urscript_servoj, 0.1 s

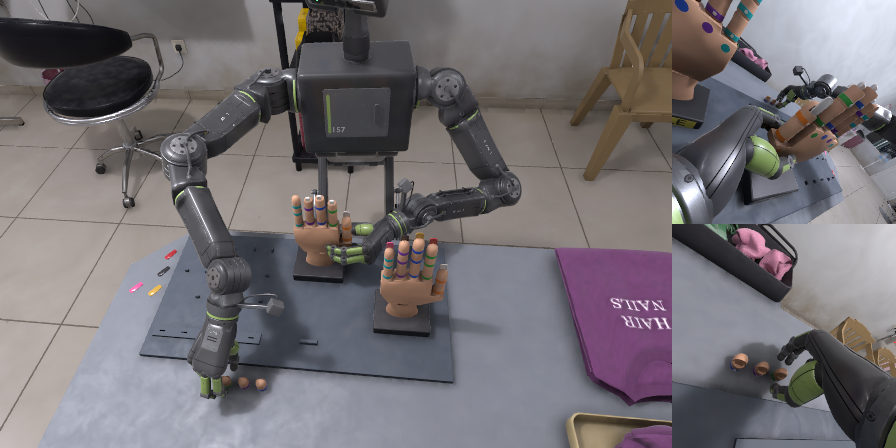R joints 94 32 -109 64 -118 54 -114, 695 -267 30, 7 -3 -100, 95 -31 8, 38, tips 15 20 124, 24 73 125, 6 73 125, -10 41 60, -22 40 55. L joints 27 34 -49 123 37 -26 93, 410 -58 103, -9 -99 -15, -100 9 -1, 22, tips 15 -29 124, 24 -66 125, 7 -66 125, -11 -43 56, -22 -41 51. Torso joints 331. Base. Camera 1028 -11 871, -66 -4 -75, -2 100 -4
servoj([1.6404, 0.5545, -1.8987, 1.1198, -2.0636, 0.9352, -1.9910]) # right
rq_move(154) # right
set_thumb([0.015, 0.020, 0.124]) # right
set_index([0.024, 0.073, 0.125]) # right
set_middle([0.006, 0.073, 0.125]) # right
set_ring([-0.010, 0.041, 0.060]) # right
set_little([-0.022, 0.040, 0.055]) # right
servoj([0.4767, 0.6019, -0.8620, 2.1402, 0.6428, -0.4465, 1.6164]) # left
rq_move(197) # left
set_thumb([0.015, -0.029, 0.124]) # left
set_index([0.024, -0.066, 0.125]) # left
set_middle([0.007, -0.066, 0.125]) # left
set_ring([-0.011, -0.043, 0.056]) # left
set_little([-0.022, -0.041, 0.051]) # left
set_torso([0.331])
set_base([0.000, 0.000, 0.0000])

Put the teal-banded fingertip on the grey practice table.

servoj([1.6972, 0.5725, -1.8815, 1.1544, -2.0293, 0.9909, -2.0220]) # right
set_ring([-0.010, 0.041, 0.064]) # right
set_little([-0.021, 0.039, 0.059]) # right
servoj([0.4737, 0.6022, -0.8659, 2.1372, 0.6410, -0.4445, 1.6125]) # left
rq_move(237) # left
set_thumb([0.015, -0.057, 0.113]) # left
set_index([0.021, -0.047, 0.118]) # left
set_middle([0.006, -0.051, 0.119]) # left
set_base([0.000, 0.000, 0.0001])
